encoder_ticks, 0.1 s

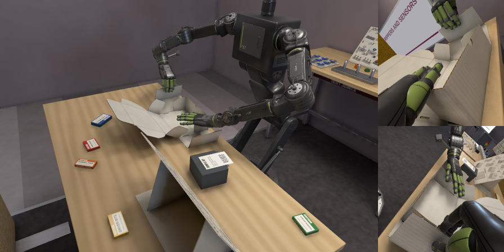R joints 55 54 -63 95 102 -67 -59, 447 -202 118, 0 2 -100, 5 100 2, 0, tips 15 38 124, 21 51 125, 4 52 124, -13 52 122, -28 56 110. L joints 59 48 -103 96 39 2 28, 448 78 14, 16 -38 -91, -52 75 -40, 31, tips 58 -103 74, 27 -143 97, 4 -154 102, -18 -145 97, -36 -118 91. Torso joints 472. Base. Camera 1045 998 729, -44 -72 -53, -87 50 3
2677,2665,1326,3125,3209,1291,1382,0,15,38,124,21,51,125,4,52,124,-13,52,122,-28,56,110,2719,2589,881,3138,2490,2075,2363,31,58,-103,74,27,-143,97,4,-154,102,-18,-145,97,-36,-118,91,472,0,0,2048

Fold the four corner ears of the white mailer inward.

2673,2666,1328,3125,3211,1299,1383,0,15,42,123,21,50,124,4,52,124,-13,52,122,-28,56,110,2638,2586,956,3115,2464,2082,2323,31,57,-103,75,27,-143,97,4,-154,102,-18,-146,97,-36,-118,92,471,0,0,2048
